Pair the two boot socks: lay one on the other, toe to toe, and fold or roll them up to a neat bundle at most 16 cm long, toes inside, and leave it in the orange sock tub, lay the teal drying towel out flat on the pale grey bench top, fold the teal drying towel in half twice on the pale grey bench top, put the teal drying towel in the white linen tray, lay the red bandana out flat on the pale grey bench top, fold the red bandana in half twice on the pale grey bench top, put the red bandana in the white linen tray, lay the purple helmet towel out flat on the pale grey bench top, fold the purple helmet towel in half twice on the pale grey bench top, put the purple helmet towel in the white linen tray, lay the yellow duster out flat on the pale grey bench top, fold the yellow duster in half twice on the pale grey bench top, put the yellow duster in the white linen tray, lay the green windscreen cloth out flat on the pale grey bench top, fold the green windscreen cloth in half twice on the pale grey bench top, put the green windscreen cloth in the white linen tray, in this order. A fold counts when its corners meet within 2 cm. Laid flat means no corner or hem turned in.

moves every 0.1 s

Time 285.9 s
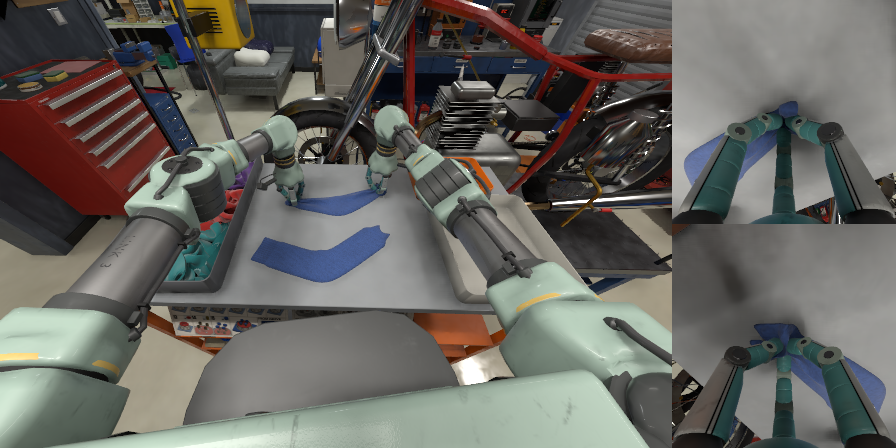C550 R536632402499600504421502439005t500490648i509506647m490506648e550572330 L463632388501600504404500528005t500511648i509494648m491495648e438562320 E493550

Rt500511495 Lt500489494i488508493m515509492
Ri490493494
Li488507493
hold
hold
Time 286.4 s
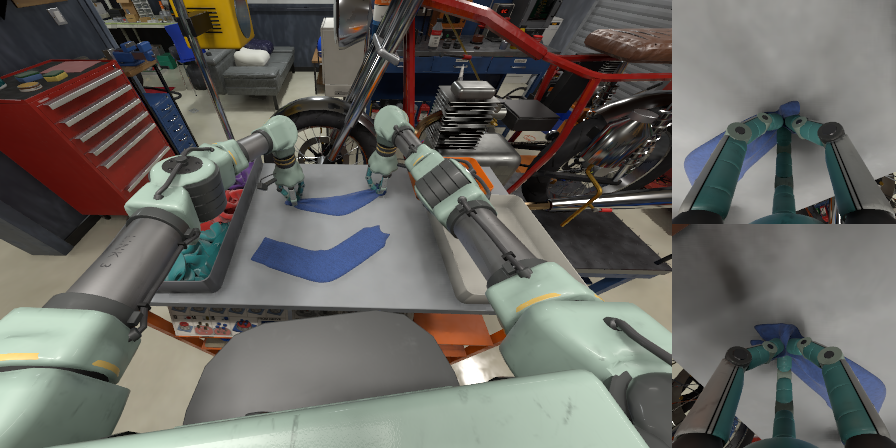C550 R536632402499600504421502439004t500491648i508506647m491506648e550572330 L463632388501600504404500528004t500511648i509495647m492496648e438562319 E493550

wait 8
Rt500512494i487491492m516490491 Lt500487493i485508491m517510490
R501502496t500519489i479487485m523486484 L499503498t500481489i478513484m525514483
Rt500523485i474484479m529483477 L499502498t500476485i473516478m530517476
Li472516478
R500501496t500523485
L498501497
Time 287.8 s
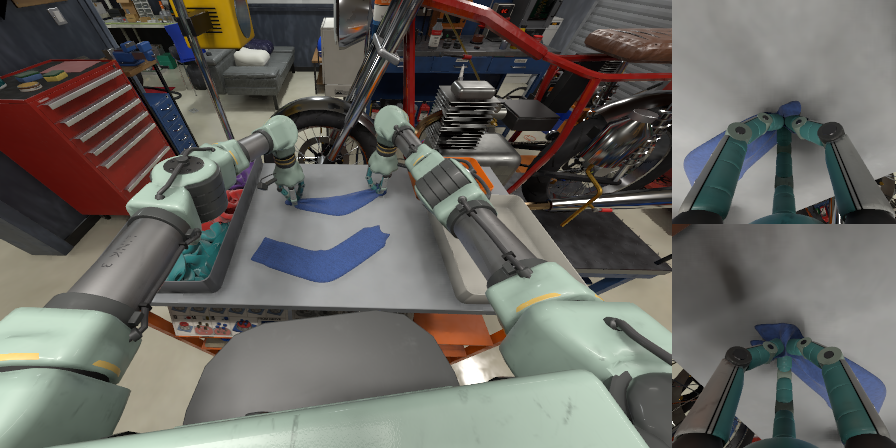C550 R536632402499600504421502439003t500492647i508506646m491506647e550572330 L463632388501600504404500528003t500510648i508496647m493496648e439562319 E493550

hold
hold
hold
R499492494 L499493496
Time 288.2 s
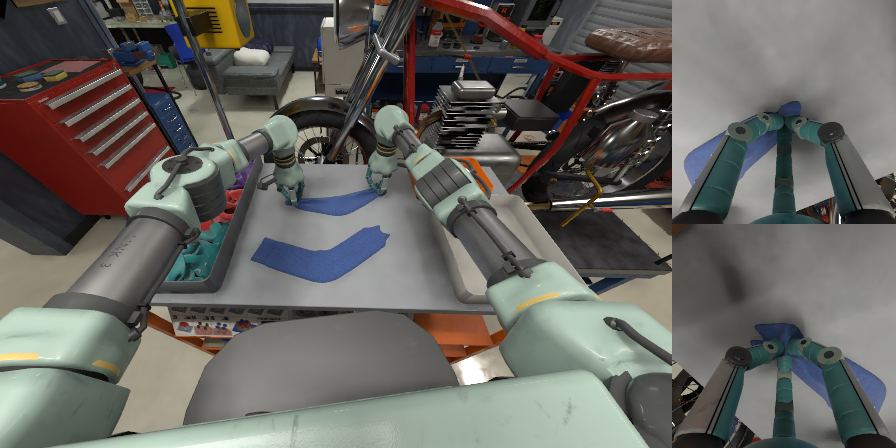C550 R536632402499600504421502439003t500492647i508506646m491506647e550572330 L463632388501600504404500528003t500510648i508496647m493496648e438562319 E493550

R497482492 L500483495
R495468488 L501469492
R495458483 L502458487
R494452476 L500454481500500500500
